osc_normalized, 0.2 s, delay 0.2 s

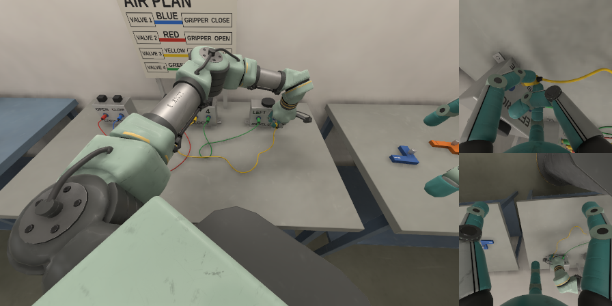R 364 -121 385, 0 0 -100, 0 100 0, 142, tips 0 -82 147, 71 41 147, -71 41 147. L 665 216 62, 26 18 -95, -77 -55 -32, 19, tips 0 -28 101, 12 -1 142, -12 -2 142. Base. Head 36 49. Camera 89 46 542, 52 39 -76, 59 -80 0

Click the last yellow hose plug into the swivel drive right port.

[0.000, 0.000, 0.000, 0.000, 0.000, 0.000, -1.00, 0.000, 0.000, 0.000, 0.000, 0.000, 0.000, 0.000, 0.000, 0.000, 0.015, 0.012, -0.003, 0.000, 0.000, 0.000, 0.95, 0.000, 0.000, 0.000, 0.000, 0.000, 0.000, 0.000, 0.000, 0.000, 0.000, 0.000, 0.000, 0.000, 0.000]
